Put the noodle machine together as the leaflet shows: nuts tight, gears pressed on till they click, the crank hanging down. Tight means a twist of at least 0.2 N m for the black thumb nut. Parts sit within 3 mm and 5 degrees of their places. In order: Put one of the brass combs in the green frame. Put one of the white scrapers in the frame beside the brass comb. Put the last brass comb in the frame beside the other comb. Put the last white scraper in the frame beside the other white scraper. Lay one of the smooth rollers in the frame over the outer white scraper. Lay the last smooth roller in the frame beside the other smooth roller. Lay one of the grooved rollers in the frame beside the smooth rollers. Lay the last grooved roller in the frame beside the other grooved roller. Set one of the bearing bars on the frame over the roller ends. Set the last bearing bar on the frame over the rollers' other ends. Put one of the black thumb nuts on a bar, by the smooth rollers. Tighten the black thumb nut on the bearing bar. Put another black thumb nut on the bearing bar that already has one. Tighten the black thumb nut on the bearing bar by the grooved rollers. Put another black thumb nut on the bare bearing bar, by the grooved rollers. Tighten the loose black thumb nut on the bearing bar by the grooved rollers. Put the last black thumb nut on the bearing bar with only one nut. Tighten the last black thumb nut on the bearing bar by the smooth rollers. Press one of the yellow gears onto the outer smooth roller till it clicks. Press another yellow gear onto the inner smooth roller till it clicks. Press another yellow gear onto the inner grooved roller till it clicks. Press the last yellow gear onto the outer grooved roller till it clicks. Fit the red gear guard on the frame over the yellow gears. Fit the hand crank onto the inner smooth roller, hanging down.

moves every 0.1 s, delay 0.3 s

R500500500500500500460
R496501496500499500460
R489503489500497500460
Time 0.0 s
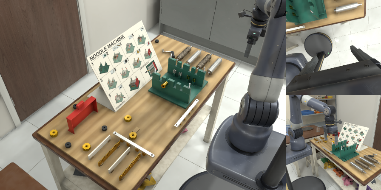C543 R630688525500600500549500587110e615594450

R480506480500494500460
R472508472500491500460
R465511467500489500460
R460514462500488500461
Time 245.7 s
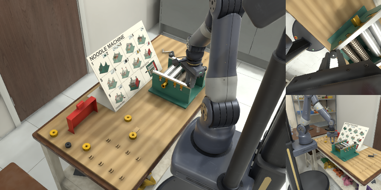C543 R562724503500600500470500596023e570596455

R499500500500557500500
R499500500500557500500
R499500500500558500500
R499500500500558500500
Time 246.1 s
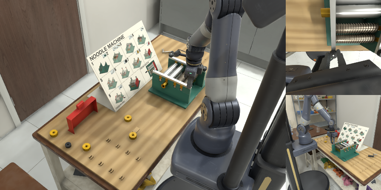C543 R562724503500600500552500585023e570596455

R499500500500557500500
R499500500500557500500
R499500500500558500500
R499500500500557500500
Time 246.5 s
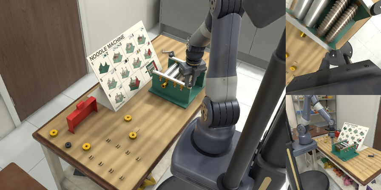C543 R562724503500600500598500517023e570596455

R499500500500557500500
R499500500500556500500
R499500500500552500500
R499500501500548500500
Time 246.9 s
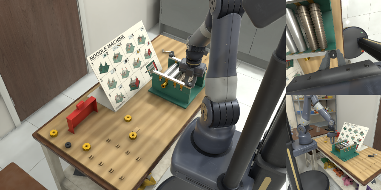C543 R562724503500600500578500438023e570596455

R499500500500544500500
R499500500500540500500
R499500500500537500500
R499500500500532500500
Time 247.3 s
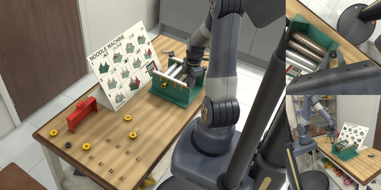C543 R562724503500600500516500401023e570596455

R499500501500528500500
R499500500500524500500
R499500500500519500500
R500500500500514500500
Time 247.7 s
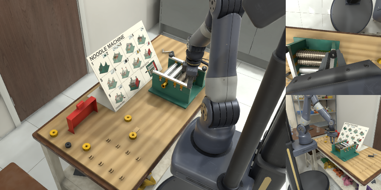C543 R562724503500600500468500405024e570596455

hold
hold
R500500500500503500515
R500500500500502500511
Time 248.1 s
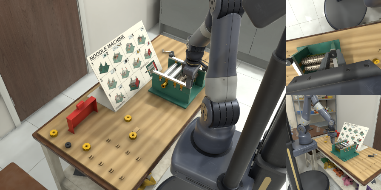C543 R562724503500600500448500414024e570596455

hold
hold
R500499500
R500491499
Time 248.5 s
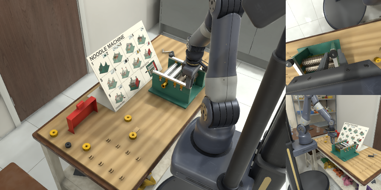C543 R562724503500600500447500415035e570596455

R500481499
R500475499
R498475499500499500500
R490482495500491500500
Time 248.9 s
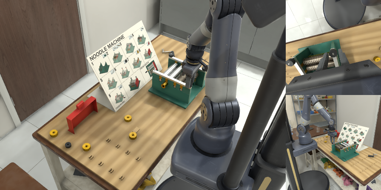C543 R562720503500600500447500415035e570595451

R480491490500482500509
R467501483500471500500
R457508478500462500500
R451512475500457500500
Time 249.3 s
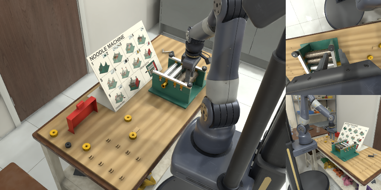C543 R558712501500600500459500409040e570593443

R448513474500454501500
R447514473499453501500
R447515473499453500500
R448514474500454500500
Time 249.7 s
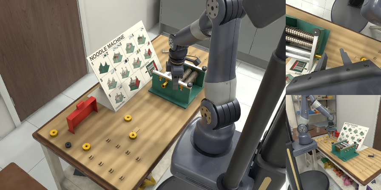C543 R537717491500600501519501402044e564593443

R449513474500454501500
R448514473499453501500
R448514475499453501500
R446514475499453501500
